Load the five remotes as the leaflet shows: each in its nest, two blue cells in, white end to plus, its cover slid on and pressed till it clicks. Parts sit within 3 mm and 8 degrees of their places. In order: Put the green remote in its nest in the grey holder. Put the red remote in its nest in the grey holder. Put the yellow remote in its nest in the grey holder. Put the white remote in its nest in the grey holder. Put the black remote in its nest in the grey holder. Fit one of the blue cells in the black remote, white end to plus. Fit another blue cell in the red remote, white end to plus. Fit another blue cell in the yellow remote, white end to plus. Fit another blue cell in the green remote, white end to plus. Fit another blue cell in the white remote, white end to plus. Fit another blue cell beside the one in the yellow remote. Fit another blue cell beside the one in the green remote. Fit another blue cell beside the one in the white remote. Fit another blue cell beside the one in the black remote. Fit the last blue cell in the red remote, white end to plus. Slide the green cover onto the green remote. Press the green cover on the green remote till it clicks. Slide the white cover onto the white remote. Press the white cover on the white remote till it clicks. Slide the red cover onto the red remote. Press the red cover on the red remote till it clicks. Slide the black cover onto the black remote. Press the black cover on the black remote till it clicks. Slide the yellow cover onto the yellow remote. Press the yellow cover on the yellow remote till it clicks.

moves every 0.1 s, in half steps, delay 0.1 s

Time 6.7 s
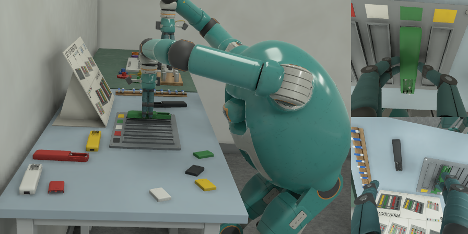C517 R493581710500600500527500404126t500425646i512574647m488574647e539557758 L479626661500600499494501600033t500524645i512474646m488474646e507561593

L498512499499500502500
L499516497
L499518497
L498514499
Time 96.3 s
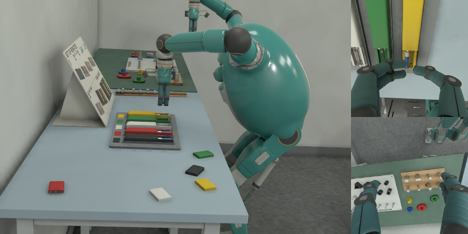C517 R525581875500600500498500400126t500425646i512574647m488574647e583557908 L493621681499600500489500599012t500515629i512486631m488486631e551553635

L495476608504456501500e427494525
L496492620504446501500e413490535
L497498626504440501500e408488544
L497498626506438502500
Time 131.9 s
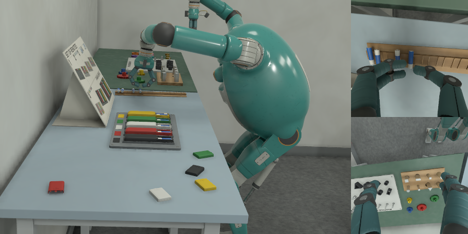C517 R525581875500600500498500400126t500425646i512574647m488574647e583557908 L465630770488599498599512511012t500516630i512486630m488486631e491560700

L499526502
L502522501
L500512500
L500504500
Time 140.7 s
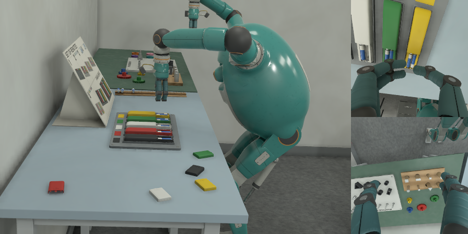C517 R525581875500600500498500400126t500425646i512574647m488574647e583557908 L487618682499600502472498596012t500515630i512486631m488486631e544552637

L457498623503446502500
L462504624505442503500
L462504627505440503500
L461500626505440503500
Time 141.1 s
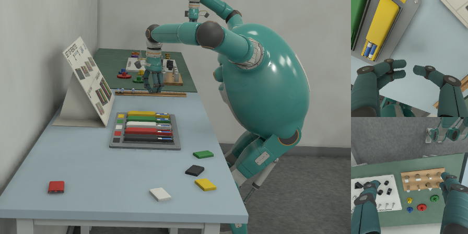C517 R525581875500600500498500400126t500425646i512574647m488574647e583557908 L479617706497600504440495580012t500515630i512486631m488486631e527551646

L460498623504440505500e414486587
L459500624504440505500
L457500628503442507500
L458500626503444507500
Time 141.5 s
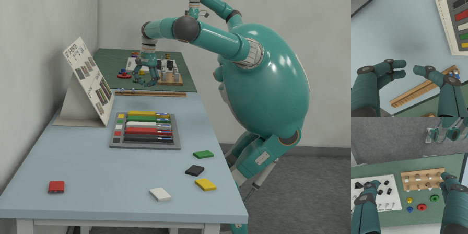C517 R525581875500600500498500400126t500425646i512574647m488574647e583557908 L469618737492600503409491541012t500515630i512486631m488486631e504548671

L460500623503446507500e446494618
L461502618502452504500e457494623
L462508609502458504500
L473532583499466504500
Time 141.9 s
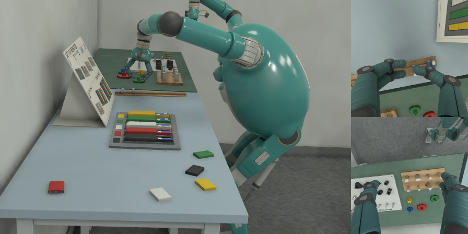C517 R525581875500600500498500400126t500425646i512574647m488574647e583557908 L460618763488599500401488505012t500515630i512486631m488486631e494548697

L482552551499474504500
L491554523
L498538506502496501500
L501520498
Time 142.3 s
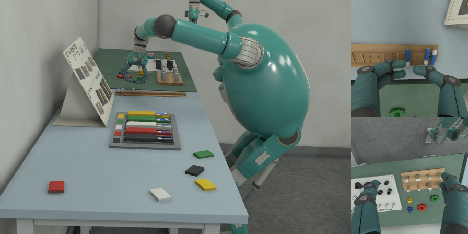C517 R525581875500600500498500400126t500425646i512574647m488574647e583557908 L457628773487599498402486489012t500515630i512486631m488486631e491554706

hold
hold
hold
L499512497
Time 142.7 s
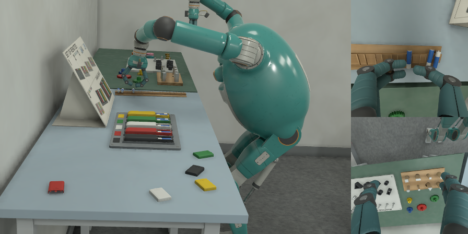C517 R525581875500600500498500400126t500425646i512574647m488574647e583557908 L457629773486599498402486489012t500515630i512486631m488486631e491554706

L499522497502498501500
L502524497
L501520498500500500500
L501512498
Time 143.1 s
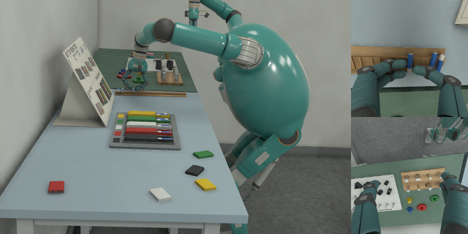C517 R525581875500600500498500400126t500425646i512574647m488574647e583557908 L457633772486599499402486488012t500515630i512486631m488486631e491556705

hold
hold
L500500500t500494500i500505500m500505500
hold
Li500505500m500506500
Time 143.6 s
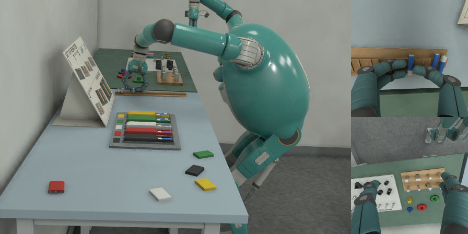C517 R525581875500600500498500400126t500425646i512574647m488574647e583557908 L457634772486599499402486488010t500514630i512487631m488487631e491557705

Lt500502500m500506500
Lt500499498i500502499m500501499
Lt500496497i500502498m500502498
Lt500495497i500502498
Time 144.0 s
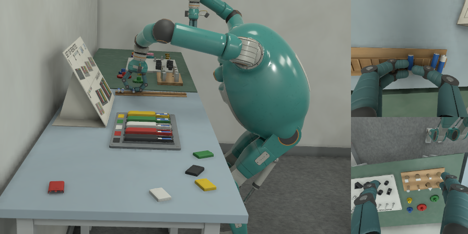C517 R525581875500600500498500400126t500425646i512574647m488574647e583557908 L457634772486599499402486488004t500512630i512491631m488491631e491557705

Lt500495497i500503498m500503498
Lt500494497i500504498
Lm500504498
Li500505498
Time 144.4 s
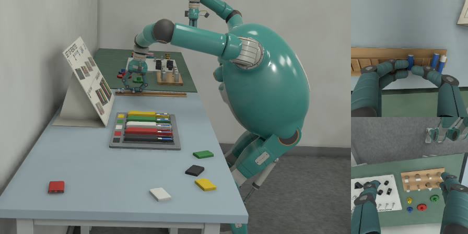C517 R525581875500600500498500400126t500425646i512574647m488574647e583557908 L457634772486599499402486488004t500512630i512490631m488490631e491557705

L500490500
L501470498
L505444486502508501500
L509422465503518499500
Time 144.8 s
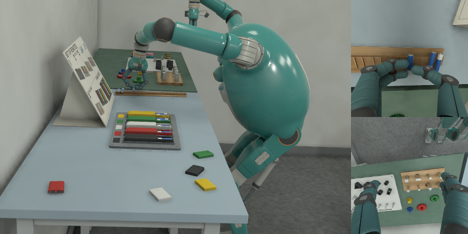C517 R525581876500600500498500400126t500425646i512574647m488574647e583557908 L458630772486599499402486489004t500512630i512490631m488490631e491555705

L518428435505526496500
L527460407505532496500
L534486385505538496500e544494375
L536498379506540495500e557498374
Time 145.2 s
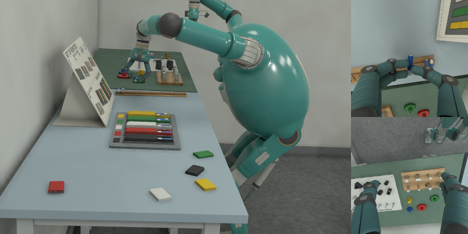C517 R525581875500600500498500400126t500425646i512574647m488574647e583557908 L463618753488599506402488513004t500512630i512490631m488490631e499549681

L536500379507542493500
L536500379506544492500
L536498379504548493500
L537500382503550492500
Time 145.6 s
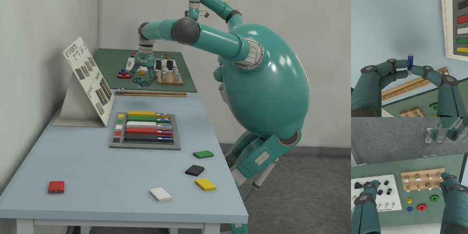C517 R525581875500600500498500400126t500425646i512574647m488574647e583557908 L470618730495599513409490540004t500512630i512490631m488490631e510550661

L538502381504550491500
L538502381504548491500
L536502379501548491500e572500455
L535502381501550491500
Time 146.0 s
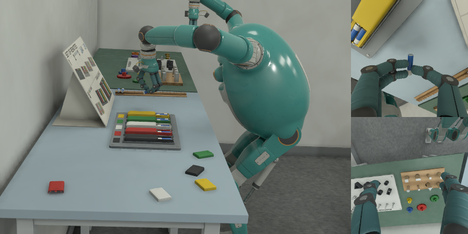C517 R525581875500600500498500400126t500425646i512574647m488574647e583557908 L480618700508598516432494573004t500512630i512490631m488490631e532553642

L535500384501550491500
L534500383500548490500
L533498384498546492500
L535498384498544492500
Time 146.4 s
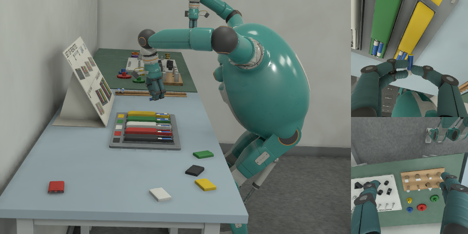C517 R525581875500600500498500400126t500425646i512574647m488574647e583557908 L488618675519597512462497592004t500512630i512491631m488490631e544553637

L534500385498540492500
L534504385496536492500
L529518404496530495500
L522536433498522496500
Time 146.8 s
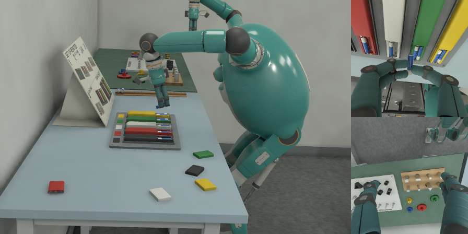C517 R525581875500600500498500400126t500425646i512574647m488574647e583557908 L495619651526596504487499599004t500512630i512491631m488490631e553553634

L511544462498514496500
L502540487498508499500
L498526499
hold
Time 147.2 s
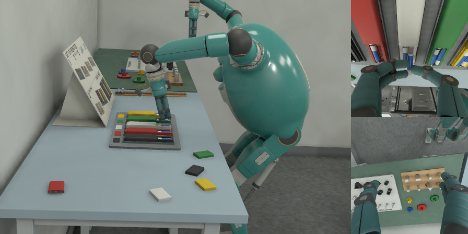C517 R525581875500600500498500400126t500425646i512574647m488574647e583557908 L497627646528596502494500600004t500512630i512491631m488490631e553554634

hold
hold
L502508501
L503516499
L501516498
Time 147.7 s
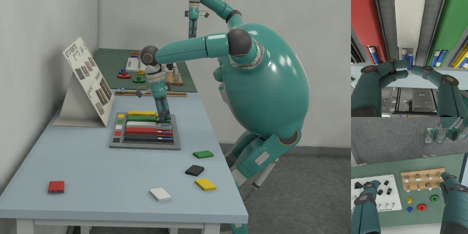C517 R525581875500600500498500400126t500425646i512574647m488574647e583557908 L497629646528596501494500600004t500512630i512491631m488490631e553555634

L500512500
L497508501
L496506499499500502500
L496502499
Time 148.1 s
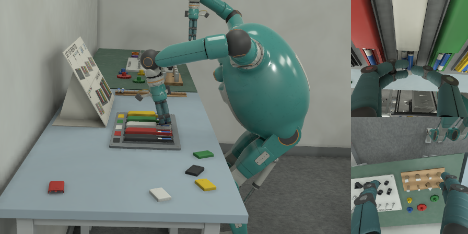C517 R525581875500600500498500400126t500425646i512574647m488574647e583557908 L497631646528596502494500600004t500512630i512491631m488490631e552555634

L496500499
hold
hold
hold
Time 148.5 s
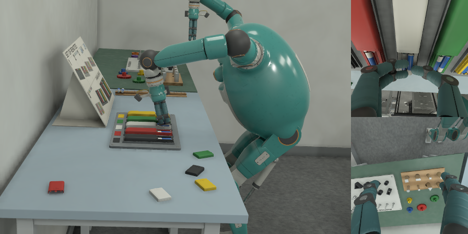C517 R525581875500600500498500400126t500425646i512574647m488574647e583557908 L496631645527596501494501600004t500512630i512491631m488490631e552555634

hold
Lt500497499i500503499m500502499
Lt500501500i500501500m500501500
Lt500502500i500498500m500498500
Lt500503500i500497500m500497500
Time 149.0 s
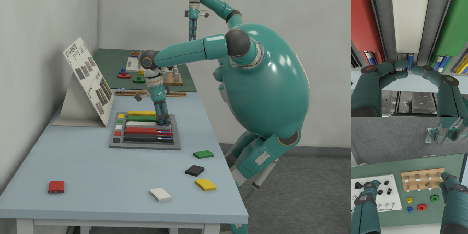C517 R525581875500600500498500400126t500425646i512574647m488574647e583557908 L496631645527596501494501600005t500513630i512491631m488491631e552555634

Lt500503500i500495500m500495500
hold
Lm500498500
hold
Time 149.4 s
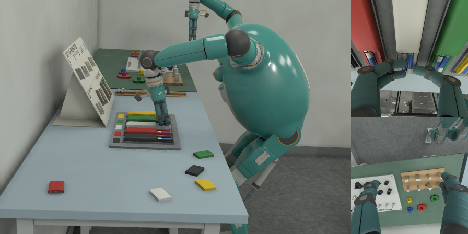C517 R525581875500600500498500400126t500425646i512574647m488574647e583557908 L496631645527596501494501600012t500515630i512486631m488486631e552555634

L500496500499500504500
L502488501500500514500
L501486506499500523500
L496492517499502530500
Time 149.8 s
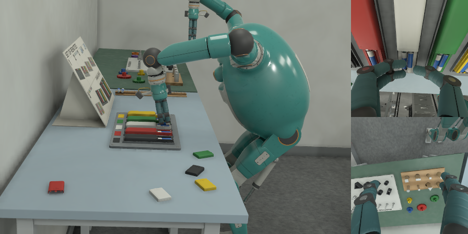C517 R525581875500600500498500400126t500425646i512574647m488574647e583557908 L496629646518598500494501600012t500515630i512486631m488486631e557553634

L494502520500502529500e547496495
L495512511501500523500e537502496
L498516503500500514500
L499516502
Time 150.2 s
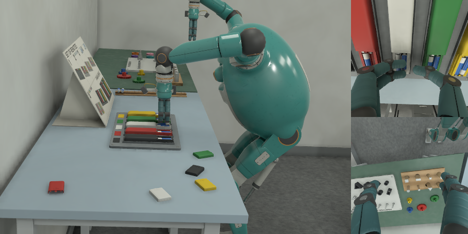C517 R525581875500600500498500400126t500425646i512574647m488574647e583557908 L494631649500600500495500600012t500515630i512486631m488486630e565553633

L499514502t500500499
L498510503
L499502504
L501494503
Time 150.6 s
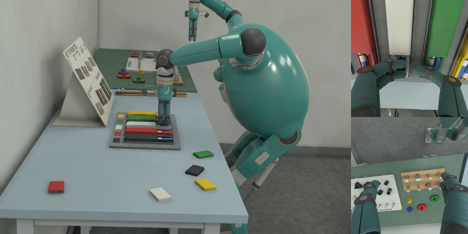C517 R525581875500600500498500400126t500425646i512574647m488574647e583557908 L494632649500600500495500600012t500515629i512486630m488486630e564553633

L502484494
L500472483
L501476481
L500488490
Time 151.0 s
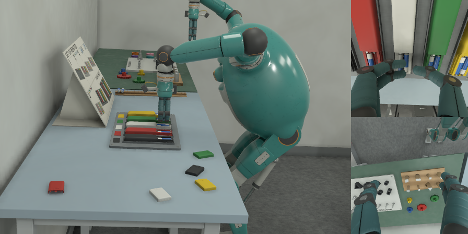C517 R525581875500600500498500400126t500425646i512574647m488574647e583557908 L494628647500600500495500600012t500515629i512486631m488486631e565553633

hold
hold
L500500500
L500490500
L502470501
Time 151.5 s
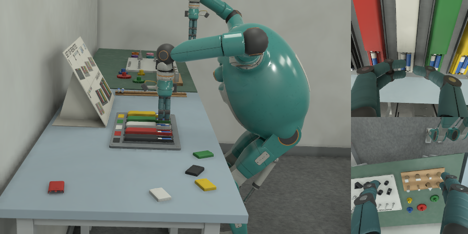C517 R525581875500600500498500400126t500425646i512574647m488574647e583557908 L494627646500600500495500600012t500515629i512486631m488486631e566553633

L494456523500506500500
L481452557500518500500
L465464587497526501500
L458486604496530499500
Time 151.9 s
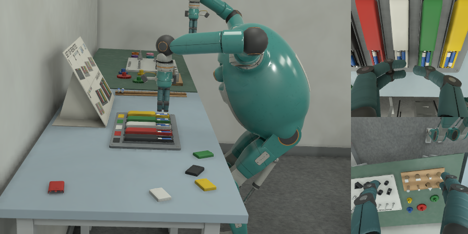C517 R525581875500600500498500400126t500425646i512574647m488574647e583557908 L493619652500600500501500600012t500515629i512486631m488486631e564552633

L455498612496536499500
L455500612497538501500
L455498612496540502500e403498533
L453500616496544502500
